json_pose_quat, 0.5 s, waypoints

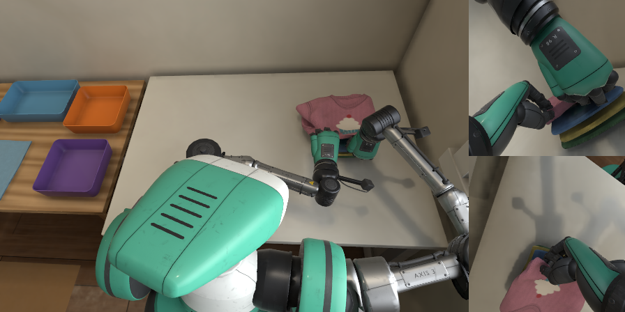R 583 -333 875, 81 -6 -58, -58 5 -82, 1, tips 17 42 123, 20 59 126, 4 57 125, -13 51 121, -28 53 109. L 564 -218 879, 71 5 -70, -70 -4 -72, 0, tips 18 -39 124, 21 -52 126, 7 -49 126, -13 -47 121, -27 -49 109. Base. Camera -11 -117 1642, 52 18 -84, 20 -98 -9
{"right": {"position": [0.583, -0.333, 0.875], "rotation": [0.313, -0.603, 0.653, -0.335], "gripper": 0.001, "thumb": [0.017, 0.042, 0.123], "index": [0.020, 0.059, 0.126], "middle": [0.004, 0.057, 0.125], "ring": [-0.013, 0.051, 0.121], "little": [-0.028, 0.053, 0.109]}, "left": {"position": [0.564, -0.218, 0.879], "rotation": [0.285, -0.672, 0.630, -0.264], "gripper": 0.000, "thumb": [0.018, -0.039, 0.124], "index": [0.021, -0.052, 0.126], "middle": [0.007, -0.049, 0.126], "ring": [-0.013, -0.047, 0.121], "little": [-0.027, -0.049, 0.109]}, "base": [0.000, 0.000, 0.000]}

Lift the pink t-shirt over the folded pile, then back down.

{"right": {"position": [0.583, -0.334, 0.875], "gripper": 0.000, "thumb": [0.019, 0.066, 0.111], "index": [0.020, 0.040, 0.119], "middle": [0.005, 0.049, 0.121]}, "left": {"position": [0.559, -0.219, 0.877], "rotation": [0.285, -0.672, 0.630, -0.265], "gripper": 0.034, "thumb": [0.015, -0.020, 0.125], "index": [0.021, -0.072, 0.125], "middle": [0.004, -0.072, 0.125], "ring": [-0.013, -0.070, 0.122], "little": [-0.028, -0.069, 0.110]}}
